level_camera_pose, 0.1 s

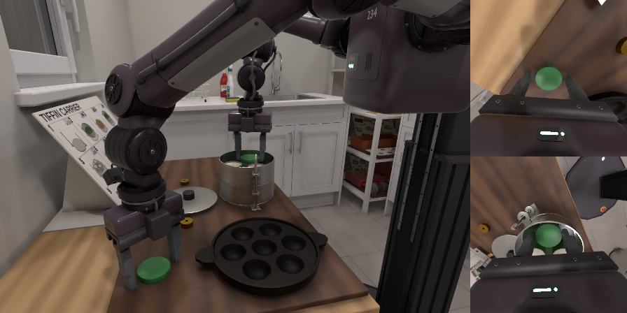R 38 223 683, 0 100 0, 97 0 -23, 53. L -143 310 359, 0 100 0, 68 0 73, 72. Base. Camera 1115, -1 31 95, 100 2 0
R510556421500600500597500477053 L464577340500600500568500573072 B500500500

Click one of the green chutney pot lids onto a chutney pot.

R510557421500600500597500478068 L464577340500600500568500573048
